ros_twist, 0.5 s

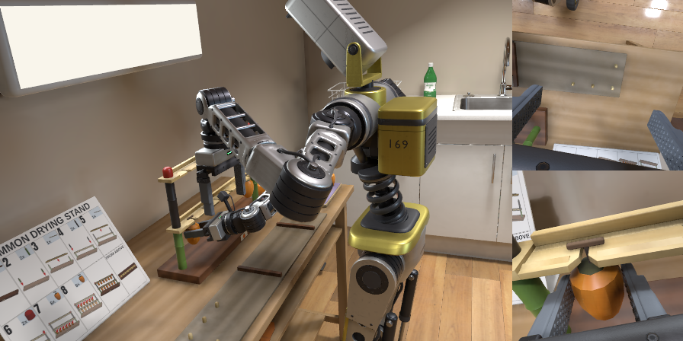R 528 179 901, 95 19 -24, 20 -98 0, 48. L 220 400 1131, 0 0 -100, 0 100 0, 110. Base. Camera -331 1128 1489, 51 -80 -31, -85 -51 -9

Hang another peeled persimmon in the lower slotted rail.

right_twist: {linear: {x: -0.009, y: -0.002, z: 0.000}, angular: {x: 0.00, y: 0.00, z: 0.00}}
right_gripper: {position: 0.062}
left_twist: {linear: {x: 0.000, y: 0.000, z: 0.000}, angular: {x: 0.00, y: 0.00, z: 0.00}}
left_gripper: {position: 0.110}
cmd_vel: {linear: {x: 0.000, y: 0.000}, angular: {z: 0.000}}
